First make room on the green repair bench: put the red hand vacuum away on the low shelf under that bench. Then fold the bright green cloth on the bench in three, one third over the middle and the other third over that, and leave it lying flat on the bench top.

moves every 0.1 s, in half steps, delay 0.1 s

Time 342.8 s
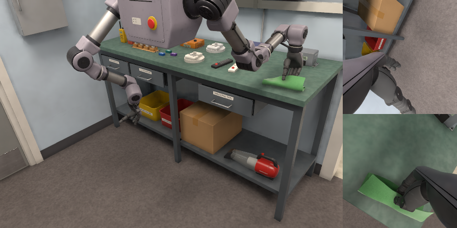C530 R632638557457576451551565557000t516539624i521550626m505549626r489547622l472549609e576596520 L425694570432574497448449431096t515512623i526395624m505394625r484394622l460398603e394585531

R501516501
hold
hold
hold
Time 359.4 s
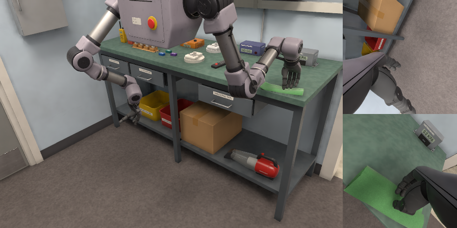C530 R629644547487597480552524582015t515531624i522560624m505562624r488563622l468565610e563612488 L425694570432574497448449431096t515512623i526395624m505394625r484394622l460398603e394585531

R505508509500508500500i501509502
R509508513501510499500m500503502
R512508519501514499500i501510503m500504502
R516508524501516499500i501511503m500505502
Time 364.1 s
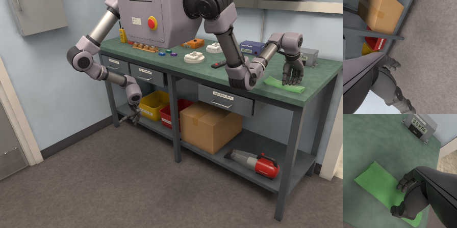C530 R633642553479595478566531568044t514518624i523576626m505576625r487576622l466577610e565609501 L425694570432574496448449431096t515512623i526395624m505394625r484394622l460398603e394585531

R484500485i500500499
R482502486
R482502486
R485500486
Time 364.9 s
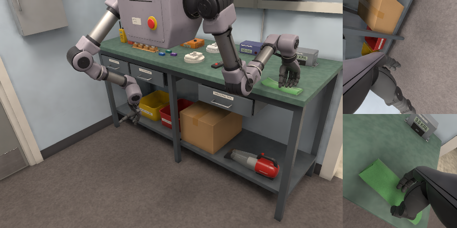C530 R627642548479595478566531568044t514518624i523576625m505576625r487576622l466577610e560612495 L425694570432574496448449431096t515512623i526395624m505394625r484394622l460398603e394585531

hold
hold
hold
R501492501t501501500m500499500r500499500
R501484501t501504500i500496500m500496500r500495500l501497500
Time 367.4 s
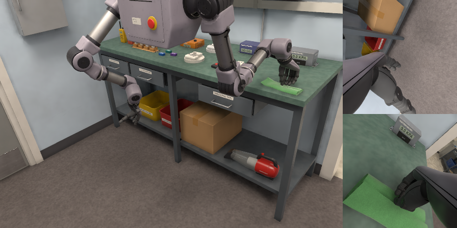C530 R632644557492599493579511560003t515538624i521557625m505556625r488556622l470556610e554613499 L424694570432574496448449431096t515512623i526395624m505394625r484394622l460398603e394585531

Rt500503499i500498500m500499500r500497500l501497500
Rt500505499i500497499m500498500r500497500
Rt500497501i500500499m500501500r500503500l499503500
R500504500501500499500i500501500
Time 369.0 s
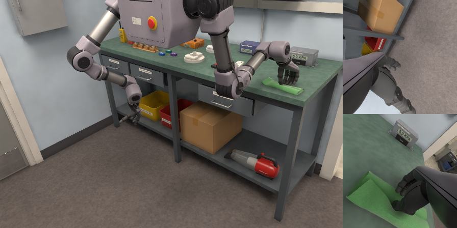C530 R631644557496600498580504560023t515528624i522567625m505567625r488565622l468565610e551614495 L425694570432574496448449431096t515512623i526395624m505394625r484394622l460398603e394585531

R499506499500500500500t500498500i501509501m500507501r500503500l499503500
Rt500494500i501511501m500510500r500505500l499505500
R499506499500500500500i501508501m500506501r500503500l500502500
Rt500492500i501511500m500508500r500505500l499505500
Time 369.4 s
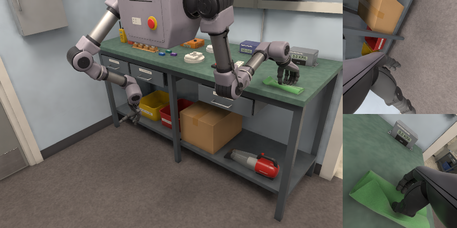C530 R631644557497600498580503560033t515525624i523572625m505574625r487569622l467570610e551614495 L425694570432574496448449431096t515512623i526395624m505394625r484394622l460398603e394585531

R497506500500500500500t500496500
Rt500495500i501511500m500508500r499506500l499506500
Rt500496500i501510500l499505500
Rt500495500i501508500
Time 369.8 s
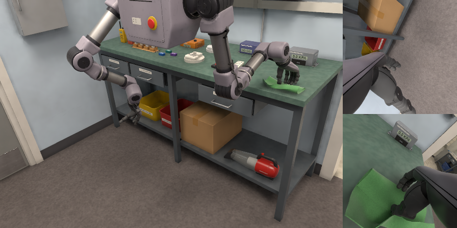C530 R631644556498600499580502560045t515520624i523579625m505581625r487575622l466575610e550614495 L425694569432574496448449431096t515512623i526395624m505394625r484394622l460398603e394585531

Rt500499500i501507500m500505500
Rt500507499i500496500m500500501r500499500l500499500
Rt501514498i499490500m500497500
Rt501519496i499487499m500495500
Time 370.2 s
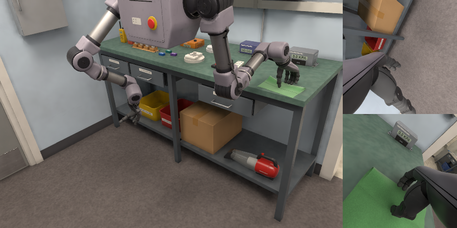C530 R631644557498600499580502560047t515521624i524583625m505582625r487576622l466577610e550614495 L425694570432574496448449431096t515512623i526395624m505394625r484394622l460398603e394585531

Rt501514497m500496500
Rt499487502i500499500m500497501r500502500l500501500
R499504499i500503501
hold
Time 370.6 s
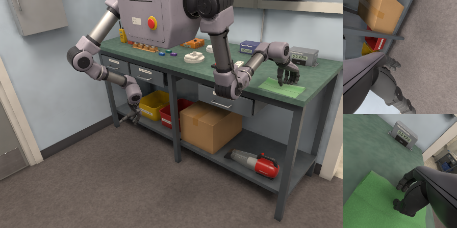C530 R631644557498600499580502560034t515527623i523574625m505577624r487576622l466577610e550614495 L425694570432574496448449431096t515512623i526395624m505394625r484394622l460398603e394585531

Rt500493501
Rt500496500m500500501
Rt500497500
R499498499
R497488497r500499500l500502500
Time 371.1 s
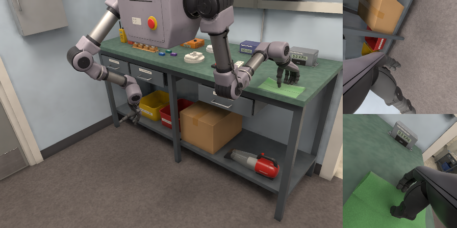C530 R631644557498600499580502560045t515516624i523576625m505576625r487577622l466577610e550614495 L425694570432574497448449431096t515512623i526395624m505394625r484394622l460398603e394585531

R497478494500500500500t500504500i500496500m500496500r500496500l500498500
R498474489t500508500i499492500m500493500r501493500l501495500
R497482481501500499500t500511500i499489500m500490500r501490500l502491499
R493494474501498499500t500511500i499489500m500489500r501489500l502491500
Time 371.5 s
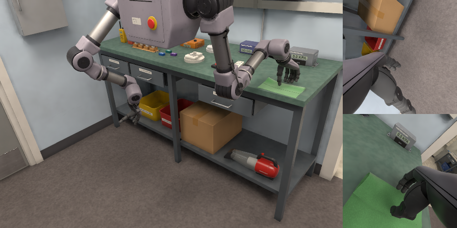C530 R631640555498600499580502560036t515520624i523571625m505572626r487572622l466574610e551615493 L425694570432574496448449431096t515512623i526395624m505394625r484394622l460398603e394585531

R492500470t500510500i500495500m500494500r500494500l502491500
R492502467500498497500t500503500i500495500m500494500r500495500l501495500
R493502468503498497500t500503500r500497500l501495500
R493502468503498497500m500498499
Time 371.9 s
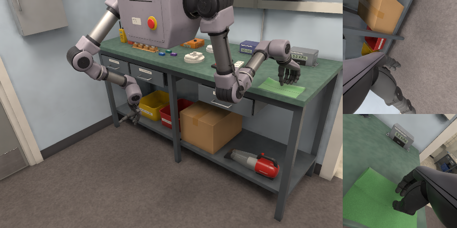C530 R629640550499600500579501561018t515530624i522563625m505563626r488564622l468565610e550615487 L425694570432574496448449431096t515512623i526395624m505394625r484394622l460398603e394585531

R493502468501498499500t501509498i500495499m500497499
R492502467501498499500t500502500i500499500m500500499
R493508471501498499500t500503499i500498499m500499500
R493516477501498499500t500497501i500502500m500501500
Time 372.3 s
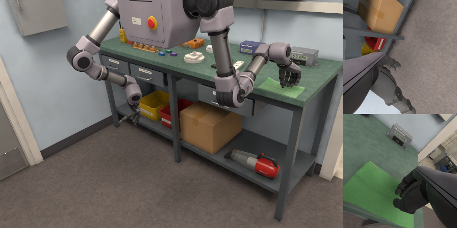C530 R628640543501600501578498562009t515535623i521559625m505560625r488561622l469562610e549615477 L425694570432574496448449431096t515512623i526395624m505394625r484394622l460398603e394585531

R496520487
R497522494t500498501
R500516500
R500508500
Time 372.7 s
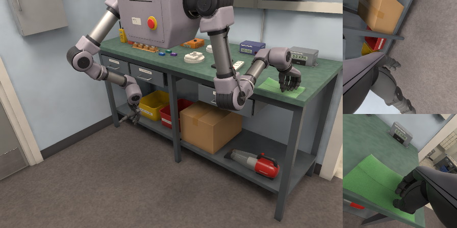C530 R627644540502600502578498563013t515533624i522561625m505560625r488561622l469562610e548615472 L424694570432574496448449431096t515512623i526395624m505394625r484394622l460398603e394585531

hold
hold
R500506500t500499500i500502501m500502501r500502500l500502500
R500508500497500503500t500498500
R501510501496500504500i500502500m500502500
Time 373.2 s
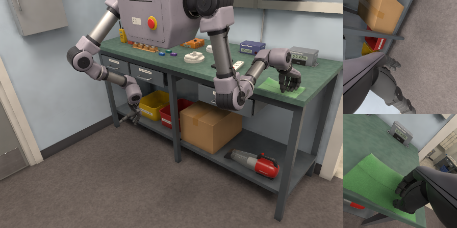C530 R627644540502600502578498563014t515532624i522562626m505561625r488562622l469563610e548615472 L425694570432574496448449431096t515512623i526395624m505394625r484394622l460398603e394585531

R503510503496500504500
R501510501t499498500i500503500m500502500r500501500l500501500
R503510503t499497500i500505500m500503500r500502500l500502500
R504510504t499497500
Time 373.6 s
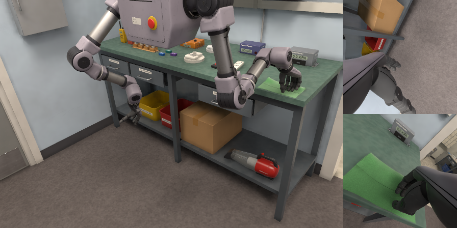C530 R628644540499600499578501563018t515530624i522562625m505563625r488564622l468564610e549615474 L425694570432574497448449431096t515512623i526395624m505394625r484394622l460398603e394585531

R504510504t499495500i501508501m500505501r500504500l499504500
R505510503r500502500l499503500
R505510503t500495500i501509501m500506501r500504500l499504500
R505510503t500497500m500505500
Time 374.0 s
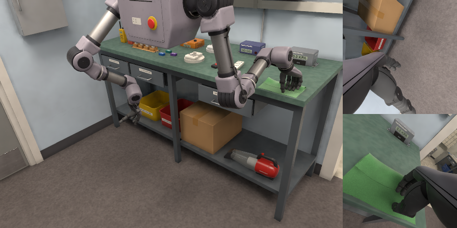C530 R629644541499600499578501563026t515525624i522566625m505566625r487567622l467568610e550615475 L425694570432574496448449431096t515512623i526395624m505394625r484394622l460398603e394585531

R505510506t500493500i501512501m500509500r500505500l499504500
R504510504i501512501m500509500
R503510503t500495500
Ri501510501m500504501
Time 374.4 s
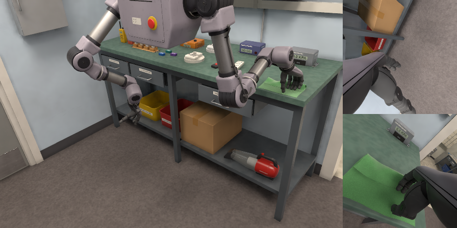C530 R630644542500600500578501563037t515520624i523571625m505574625r487572622l467572610e551615476 L425694570432574496448449431096t515512623i526395624m505394625r484394622l460398603e394585531

Rt501500500i500505500r500499500l500499500
Rt501508499i500498500m500499500r500496500l501497500
R497510500t501515498i499493500m500497500
R497498500500500500500t501518497i499491499m500496499
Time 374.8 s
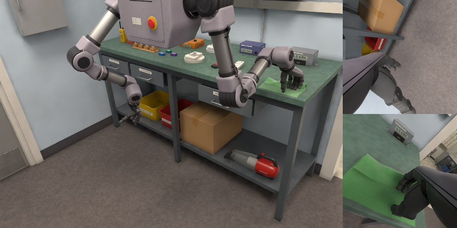C530 R630644542500600500578500563036t515522623i523573625m505575625r487570622l467571610e551615476 L425694570432574496448449431096t515512623i526395624m505394625r484394622l460398603e394585531

R495492497m500496499l500499500
R492484497t501508499i499494499m500495500r500497500l501497500
R485480508499496501500t501505499i500495499m500496500r500496500l501496500
R482484513t499491503i500502501m500500501
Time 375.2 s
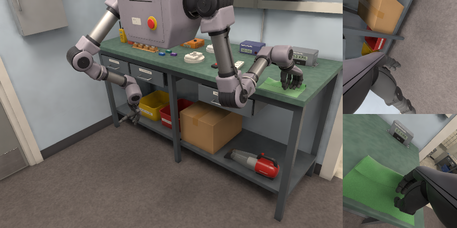C530 R629642542500600500578500563012t516539621i522563624m505569624r487567622l468568610e551615476 L424694569432574496448449431096t515512623i526395624m505394625r484394622l460398603e394585531

R490494509500498500500t499493504i500501502m500498501r500495500l501495500
Rt499494503i500501502m500497501
Ri500497501
Ri500497500m500495500
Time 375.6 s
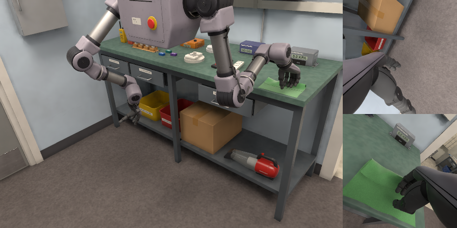C530 R627641544500600499577501564018t515532624i522564626m505566625r488562622l469563610e549615478 L424694569432574496448449431096t515512623i526395624m505394625r484394622l460398603e394585531

R496500504t500503500m500499500
R485500513500496500500t501509497i500496498m500498499
R475500523500492500500t499500500i500499500m500498500
R469500528500490500500t500497500m500497500
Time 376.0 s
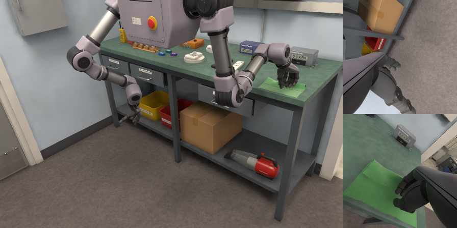C530 R625641545500600499575501566009t516538623i522559625m505563625r488561622l469562610e548615480 L425694569432574496448449431096t515512623i526395624m505394625r484394622l460398603e394585531

R466502531501490499500
R466502531501490499500m500499500
R469506525500490500500
R481514517
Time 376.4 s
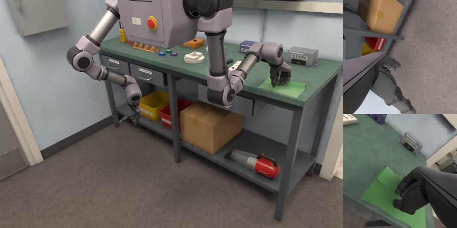C530 R618641552500600500570500571013t515533624i522560626m505561625r488561622l469562610e541616486 L424694570432574497448449431096t515512623i526395624m505394625r484394622l460398603e394585531

R493518507
R499512501
hold
hold
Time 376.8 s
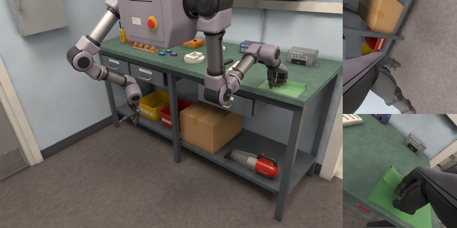C530 R617644553500600500569500572013t515533624i522560626m505561625r488561622l469562610e538617489 L425694570432574496448449431096t515512623i526395624m505394625r484394622l460398603e394585531

Rt500499500i500502500m500502500r500502500l500501500
R500504500
R500508500t500499500
R501510501501500501500
R501512501t500498500i500502500m500501500r500501500l500502500
R503514503t500497500i500504500m500503500r500502500l499503500
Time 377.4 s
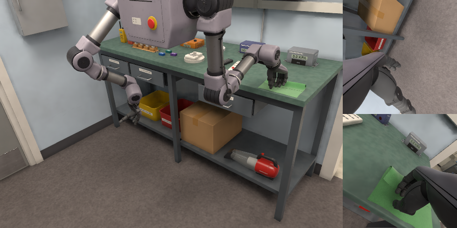C530 R617644553500600500569500572016t515531624i522561625m505562625r488563622l469563610e538616489 L425694570432574496448449431096t515512623i526395624m505394625r484394622l460398603e394585531

R504512504i500505500l500502500
R504510504t500496501i501508501m500506501r500504500l499504500
R504510504r500502500l500502500
R504510504t500496501i501508501m500507501r500504500l499504500
